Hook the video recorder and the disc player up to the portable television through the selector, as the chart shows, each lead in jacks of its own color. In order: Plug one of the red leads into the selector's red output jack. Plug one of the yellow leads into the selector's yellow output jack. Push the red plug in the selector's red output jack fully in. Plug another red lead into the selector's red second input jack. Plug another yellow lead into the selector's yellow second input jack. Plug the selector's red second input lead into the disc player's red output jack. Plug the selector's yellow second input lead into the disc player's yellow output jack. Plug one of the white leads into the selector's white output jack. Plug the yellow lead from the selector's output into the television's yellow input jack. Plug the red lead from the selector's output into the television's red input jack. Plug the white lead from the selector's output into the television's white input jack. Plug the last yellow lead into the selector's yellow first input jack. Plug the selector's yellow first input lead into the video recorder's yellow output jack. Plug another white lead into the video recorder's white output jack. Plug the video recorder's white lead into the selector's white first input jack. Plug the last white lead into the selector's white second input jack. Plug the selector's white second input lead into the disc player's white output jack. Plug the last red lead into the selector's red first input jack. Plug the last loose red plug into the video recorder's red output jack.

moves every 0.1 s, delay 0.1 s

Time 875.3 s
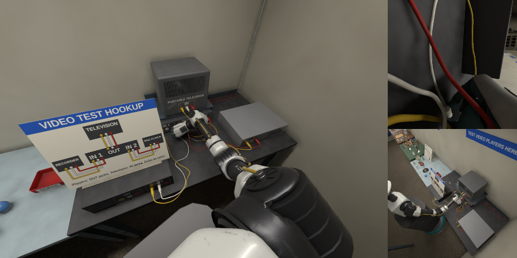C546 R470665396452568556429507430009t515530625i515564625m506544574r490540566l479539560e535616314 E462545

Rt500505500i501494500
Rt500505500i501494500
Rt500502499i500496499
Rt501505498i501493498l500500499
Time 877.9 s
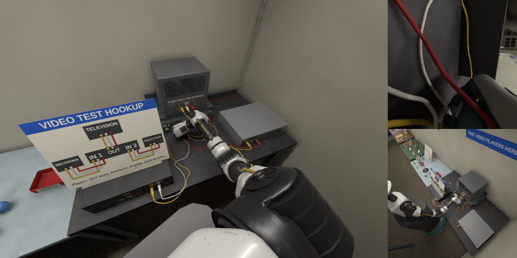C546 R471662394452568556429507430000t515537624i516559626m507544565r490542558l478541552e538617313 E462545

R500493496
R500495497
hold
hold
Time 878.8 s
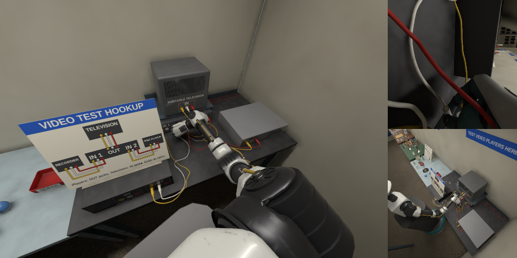C546 R470660393454568557426506433000t515537624i516559626m507544565r490542558l479541553e539618311 E462545

R495493495498508502500
R495493494498509502500
R494493495498509502500
R493494494498508502500
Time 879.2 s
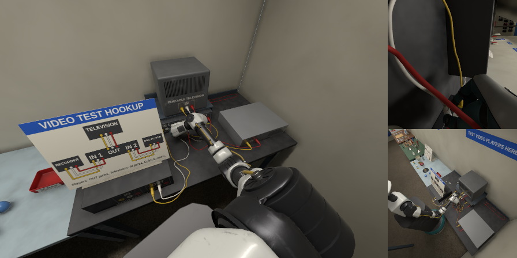C546 R468658391458569559419502441000t515537624i516559626m507544565r490542558l479541553e541620308 E462545

R493494495498508503500
R493495496498509503500
R493495497498509503500
R493495497498508503500
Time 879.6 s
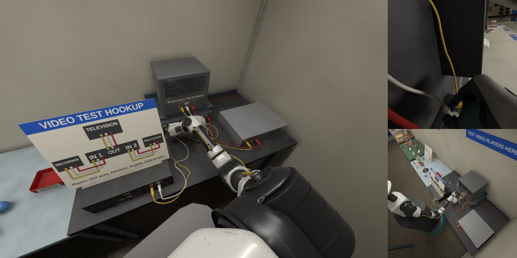C546 R466656390463570562413497451000t515537624i516559626m507544565r490542558l479541553e540623304 E462545

R492496497499508503500
R492496497499508503500
R493496497499508503500
R494496497498506503500
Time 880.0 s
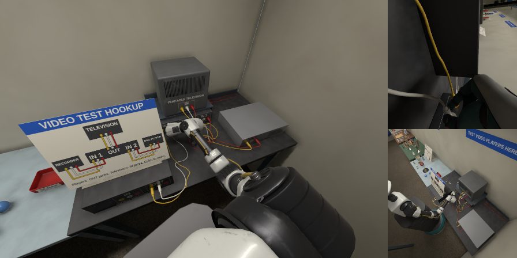C546 R463655390467569564408492461000t515537624i516559626m507544565r490542558l479541553e538625301 E462545

R495498498499505502500
R496498498500503501500
R497498498500502501500
hold
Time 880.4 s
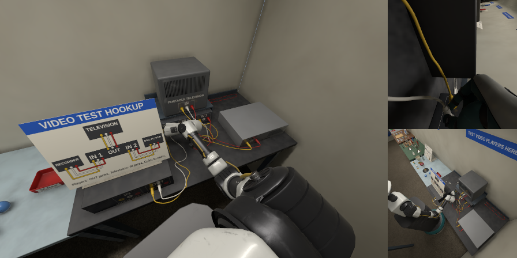C546 R461655389469570565406490467000t515537624i516559626m507544565r490542558l479541553e536627299 E462545

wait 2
R500499499
R499500501
R499500502
R498499503
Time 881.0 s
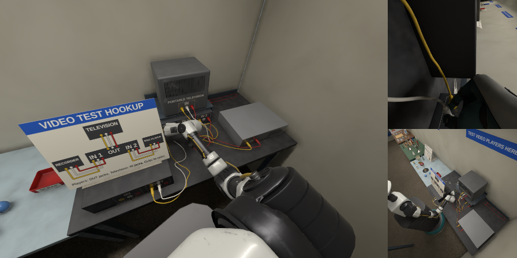C546 R461655390469570565406489467000t515537624i516559626m507544565r490542558l479541553e536627299 E462545

R498499502
R498498502
R499498501
R499498501
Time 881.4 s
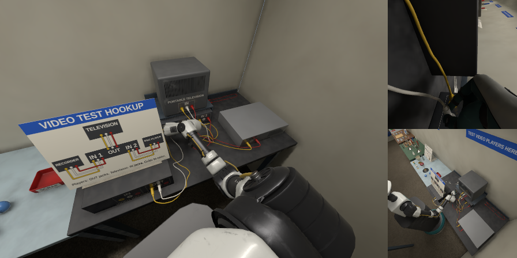C546 R460656391469570565406489467000t515537624i516559626m507544565r490542558l479541553e535626300 E462545

R499499501
R499498501
R499498501
hold
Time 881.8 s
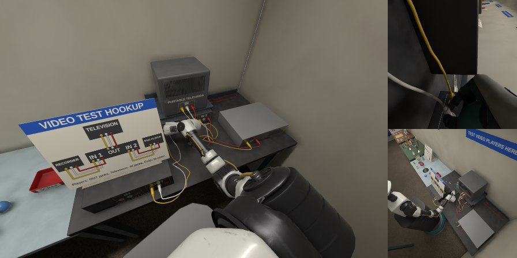C546 R460656392469570565406489467000t515537624i516559626m507544565r490542558l479541553e534626301 E462545

hold
Rt501507498i501493498m500500501l500500501
Rt501508498i501492498m500501500l500501500
Rt501511497i501489497m500501499r500500499
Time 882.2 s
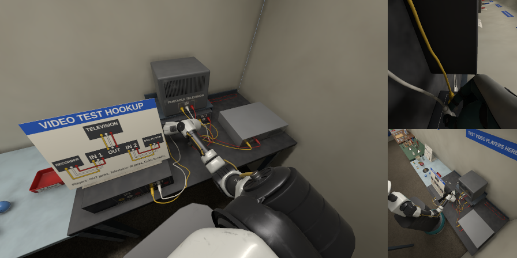C546 R460656392469570565406489467000t515537624i516559625m507544565r490542558l479541553e534626301 E462545

R499498500t501512497i502487496m500501498r500500498l500500498
R499498501t501513496i502486495
R499498502t501514495i502486494m500500499l500500499
Rm500500499
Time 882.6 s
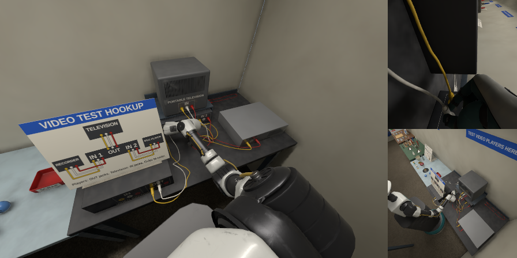C546 R460656392469570565406489467000t516537624i516558626m507545564r490542557l478541551e534625301 E462545

Rr499501499
hold
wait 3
R499499502t501516494i503484494
R498498503
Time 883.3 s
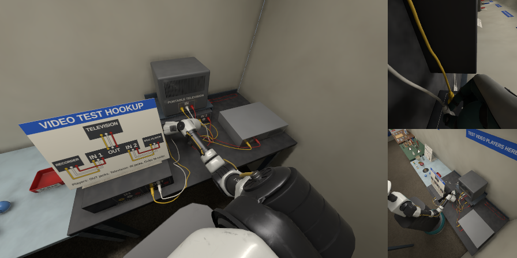C546 R460656393469570565406489467000t516538624i516558625m507545563r489543556l478542551e533625301 E462545

R498498504i503483494
R498499503t501516494
R498500503
R498500504
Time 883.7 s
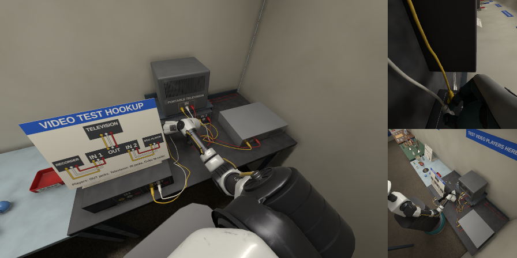C546 R459655394469570565406489467000t516538624i516558625m507545563r489543556l478542551e533625302 E462545

hold
hold
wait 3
R498499504
R498498504
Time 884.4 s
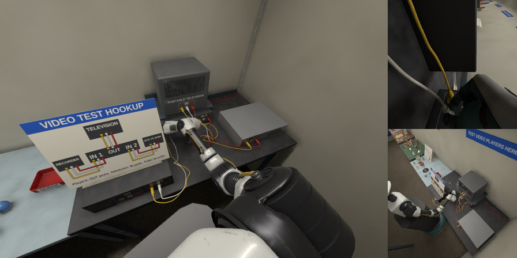C546 R459656394469570565406489467000t516538624i516558625m507545563r489543556l478542551e532625303 E462545

hold
R498499504
hold
hold
hold
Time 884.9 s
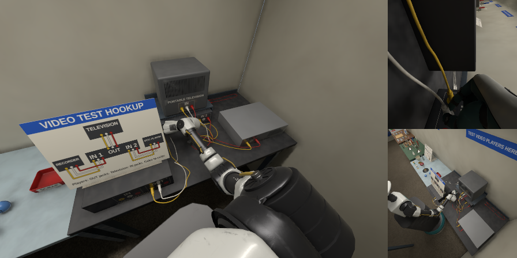C546 R459655395469570564406489467000t517538624i516558625m507545563r489543556l478542551e532624303 E462545

Rt499516494
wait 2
R498498503t499517494i503482493
R497498504
hold
R497499504t499517493
hold
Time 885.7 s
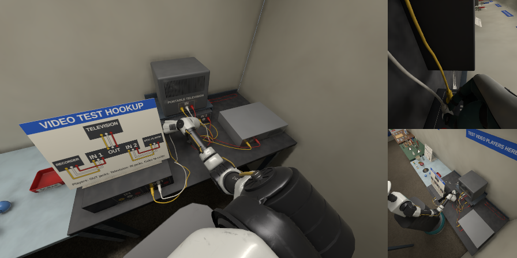C546 R459655395469570565406489467000t516538624i517557625m507545563r489543556l478542551e532624303 E462545

R498499503
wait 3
R499499501t502516494
R500499499
R500499498
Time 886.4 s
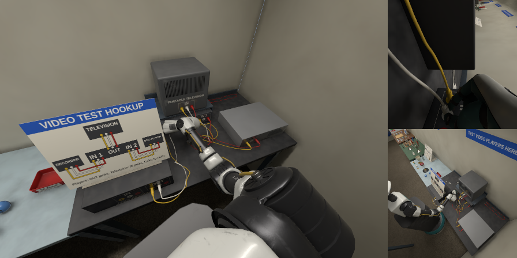C546 R459655395469570565406489467000t515539624i517557625m507545563r489543556l478542551e531624304 E462545

R501499497
R501498496
R501498495t503511496i501487495
Rt503509497i500489496
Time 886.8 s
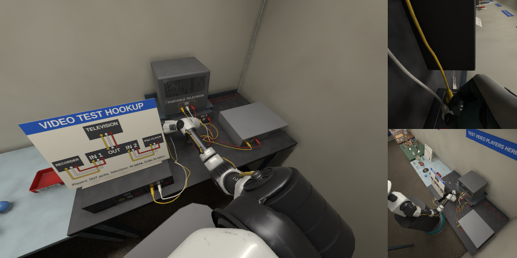C546 R459655394469570565406489467000t514539624i517558625m507545563r489543556l478542551e532625302 E462545

Rt504510496i501487495
Rt502504499i501495498
Rt501502500i500498499m500499502r500499502l501499502
Rm500499504r500499503
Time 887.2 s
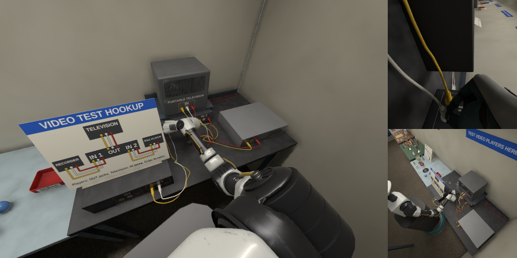C546 R459654394469569565406489467000t514543622i517553624m507545563r489543556l478542551e533625302 E462545

Rt501500502i499504502m499499511r501497510l501498508
Ri499504501
Rt501498500i500501500r500499505
Rt502506497i501491497m501500500r500501500l500501500
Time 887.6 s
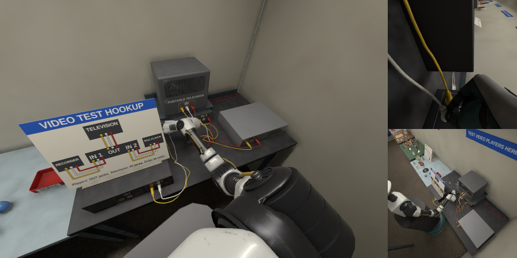C546 R459654394469569565406489467000t514543624i516557625m506543573r490540565l479539558e533625302 E462545

Rt502507497i501490497m500500497r500500497l500500498
Rt502506499i501492498m500500498r500500498l500500498
Rt502499500i500499499l500499500
Rt501491501i499506500m500500502r500500502l500500502
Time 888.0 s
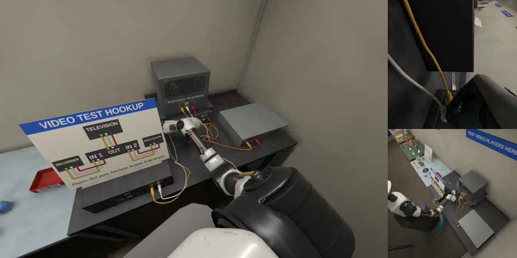C546 R459654394469569565406489467000t513543623i516554625m506544572r490540564l479539557e533625302 E462545

Rt502488501i499508501
Rt502487501i499508501m500500502
Ri499504501
Rt500498500
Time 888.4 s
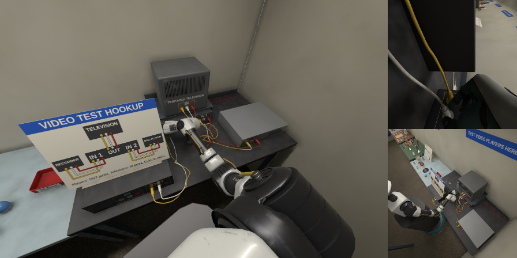C546 R459655394469570565406489467007t515531624i515562625m506544574r490540566l479539559e533625302 E462545

R500498498
R500499498
R501500499
R501501499
R501502499
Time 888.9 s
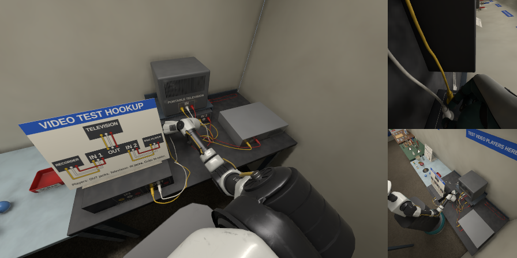C546 R459655394469570565406489467009t515530624i515563626m506544574r490540566l479539559e533625302 E462545

R500502498
R500501498
R500500498
hold
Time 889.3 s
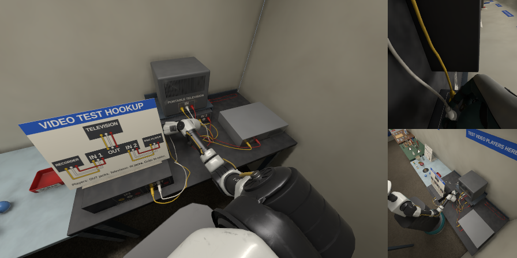C546 R460657393469570565406489467008t515530624i515563626m506544574r490540566l479539559e533625302 E462545

hold
hold
R499497499t500505500i501493499
R499496499
Rt500505500i500499499
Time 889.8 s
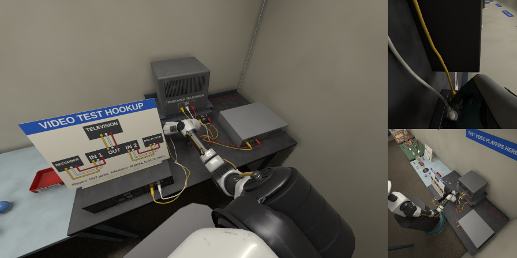C546 R460657393469570565406489467007t515531624i515562626m506544574r490540566l479539559e533625301 E462545

Rt500504500i500501500
Rt500501500i500497500
Rt500504498i501491498m500500498r500500499l500500499
Rt500509497i502486496m500500497r500500497l501500497
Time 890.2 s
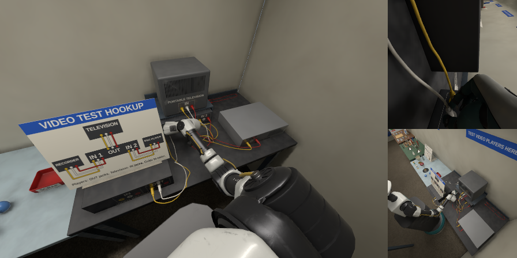C546 R460656393469570565406489467002t515536625i515561626m506544574r490540566l479539559e533625302 E462545

Rt501511496i503485495m500500497
Rt501511496m500500497r500500497l501500497
Rm500500497r500500497
Rm500500497r500500497l500500498
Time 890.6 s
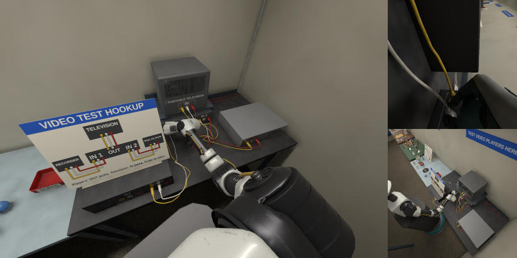C546 R459656393469570565406489467000t515536624i517558626m506544570r490540562l479539556e533625302 E462545

R500498498m500500497r500500497l500500498
hold
Rm500500497r500501498l500501498
hold
R501498497m500500497r499501498l500501498
hold
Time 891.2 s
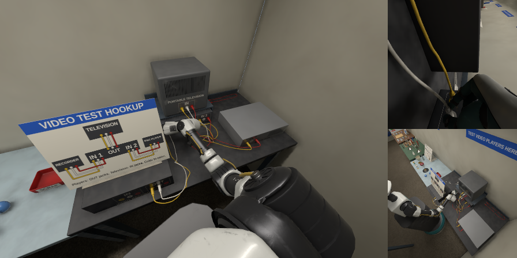C546 R459656393469570565406489467000t515536624i517558626m506544566r491541558l479540553e533625301 E462545

hold
Rt502511497m500501499r500502499l500501499
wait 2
R500498499
hold
R500498498
hold
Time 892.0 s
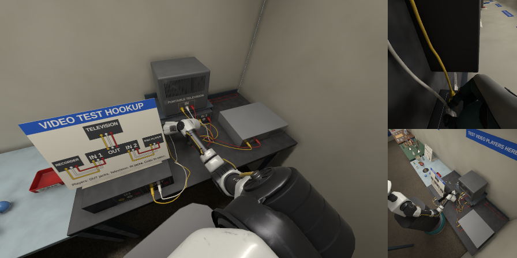C546 R459656393469570565406489467000t515536624i517558626m506545563r490543556l478542551e533625301 E462545

R500498499
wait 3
Rt502508498i501490497
Rt500502499i500497499
Rt500499500i500501500
Rt500497500i500503500
Rt500496500i500504500
hold
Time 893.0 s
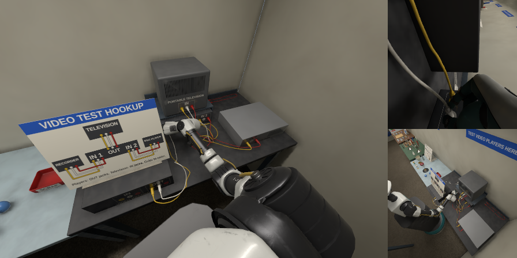C546 R459656393469570565406489467004t515535624i517561626m506545563r490543556l478542551e533625302 E462545

Rm500500502r500499501l500499501
Ri499500499m500501504r500497503
Rt500499500m500500505r500498506l501498505
Ri499500500m500498507l501499504
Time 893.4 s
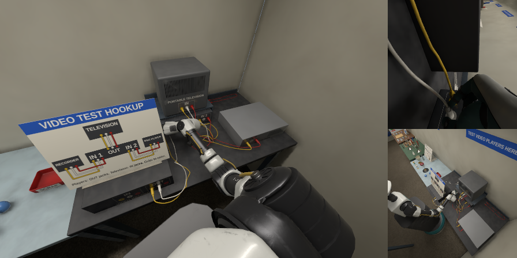C546 R459656393469570565406489467008t515532624i516563626m506545565r490541557l478541552e533625302 E462545

Rr500500503
Rm500499504r500500502l500500502
Rm500500502r500500502
Rm500500502r500500502l500500502
R501493496r500500502l500500502
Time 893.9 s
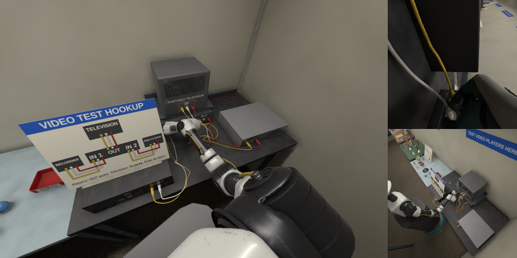C546 R459656393469570565406489467008t515531624i516564626m507543573r490540563l479540557e533625302 E462545

R503485492r500500502
R508475488l500500501
R513468487l500499501
R517462488497500499500
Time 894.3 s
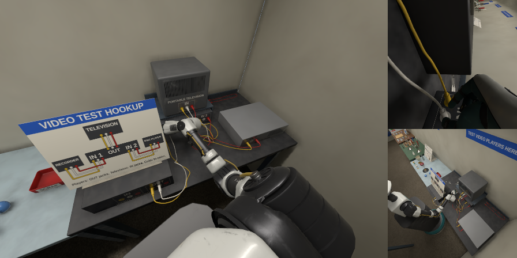C546 R461652391469570565406489467008t515531624i516564626m507543574r490540566l478540559e536626300 E462545

R519459491493501499500
R520456494489502498500
R521455496485503498500
R522455499483504496500
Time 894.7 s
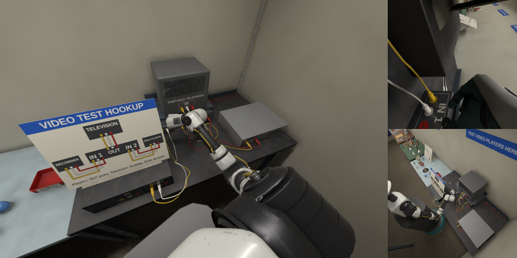C546 R468637387471575560406488469008t515531624i516564626m507543574r490540566l478539559e546622304 E462545

R524457501483505495500
R526459501484507494500
R527460501486508494500
R528462501487510494500
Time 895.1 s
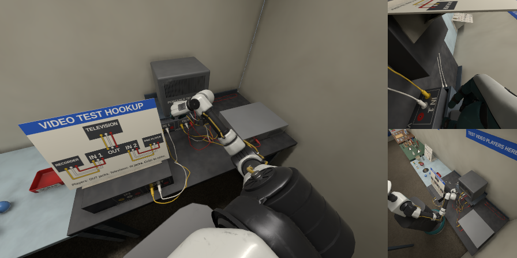C546 R478621387480588543403488479008t515531624i516564626m507543574r490540566l478539559e554612315 E462545

R529463502487511494500
R531464503488513494500
R532465504489514495500
R531466504489516496500
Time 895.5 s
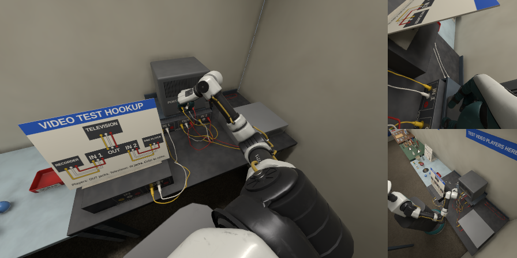C546 R490607388493596529400494496008t515531624i516564626m507543574r490540566l478539559e560600322 E462545

R531466505489517496500
R530467505490517497500
R530469505491517498500
R530472505492518498500
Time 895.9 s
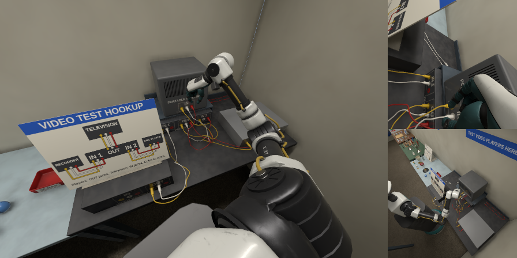C546 R503594389502599515402500519008t515531624i516564626m507543574r490540566l478539559e566589326 E462545

R530473505492518499500
R528473505493518500500
R527474506493518501500
R526475506493518502500
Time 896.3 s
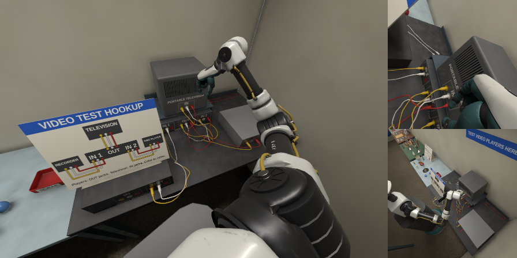C546 R515584391505600502409504542008t515531624i516564626m507543574r490540566l478539559e572580328 E462545

R526476507493518503500
R524477507494518503500
R523478507494518504500
R523480507494518504500
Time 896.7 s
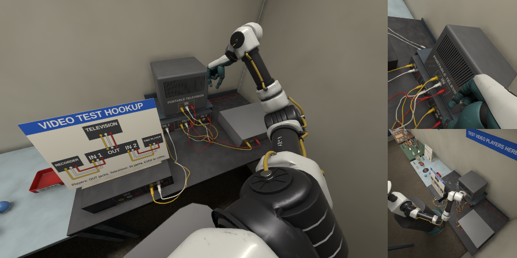C546 R526575394501600492422506563008t515531624i516564626m507543574r490540566l478539559e575573328 E462545

R524480506494518505500
R524481505494518505500
R524481505494518506500
R523483505494518507500
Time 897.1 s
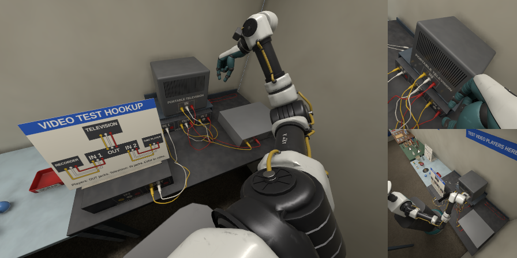C546 R535567397491598484440507580008t515531624i516564626m507543574r490540566l478539559e578568327 E462545

R522483505494518507500
R522484504494517507500
R522485504495517507500
R520487504495516507500
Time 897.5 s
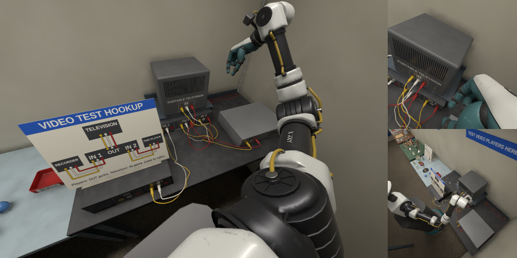C546 R543561399477595480461510591008t515531624i516564626m507543574r490540566l478539559e580564327 E462545

R518488503495514506500
R514490501496511505500
R510492500498508503500
R506495499499505502500
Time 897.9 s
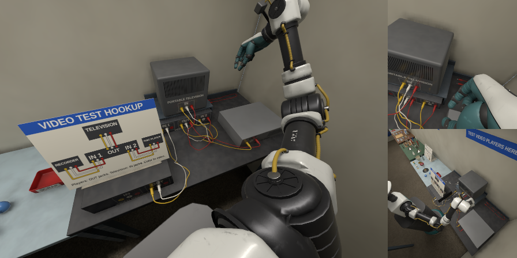C546 R551556401464591479478513597008t515531624i516564626m507543574r490540566l478539559e582561325 E462545

R502497499
hold
hold
hold
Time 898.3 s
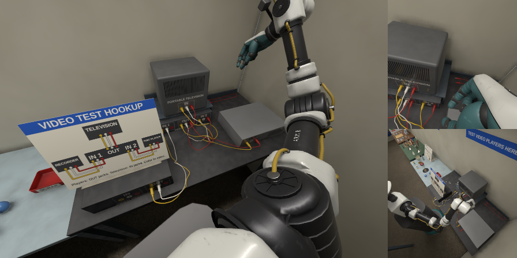C546 R552555402461590480482514597008t515531624i516564626m507543574r490540566l478539559e583560325 E462545

hold
hold
R498498498
hold
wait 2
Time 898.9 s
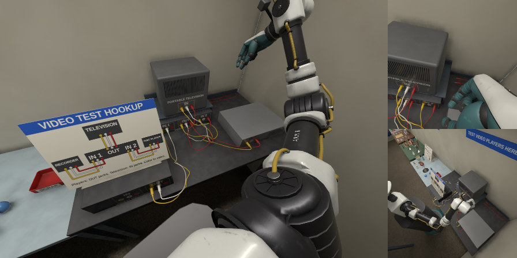C546 R552555401462590480482514597008t515531624i516564626m507543574r490540566l478539559e583560325 E462545

B500500501
B500499506
B500497515
B500495525
B500493536
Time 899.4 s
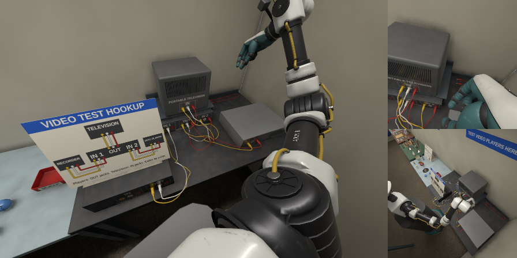C546 R552555402462590480482514597008t515531624i516564626m507543574r490540566l478539559e583560325 E462545

B499491546
B499489555
B500487562
B500486570
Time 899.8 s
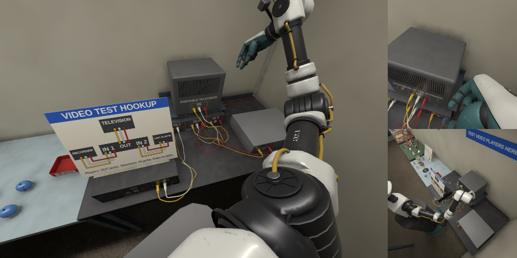C546 R552556402462590480482514597008t515531624i516564626m507543574r490540566l478539559e583560325 E462545

B500485576
B500484581
B500483583
R499499499 B500483584
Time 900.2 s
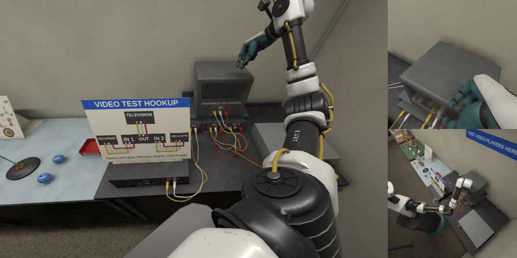C546 R552555402462590480482514597008t515531624i516564626m507543574r490540566l478539559e583560325 E462545

B500483585
B500483585
B499484582
B500484579
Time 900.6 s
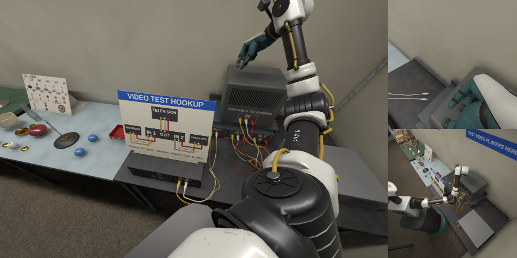C546 R552556401462590480482514597008t515531624i516564626m507543574r490540566l478539559e583560325 E462545

B500485574
B500486568
B499488560
B500490552
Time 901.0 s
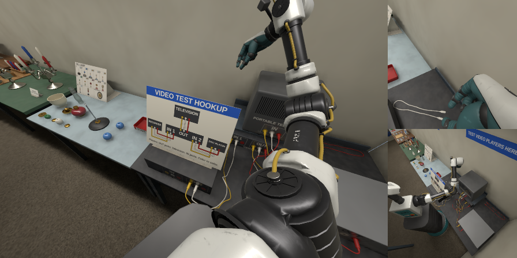C546 R552556401462590480482514597008t515531624i516564626m507543574r490540566l478539559e583560324 E462545

B500492543
B500493534
B499495524
B500497513
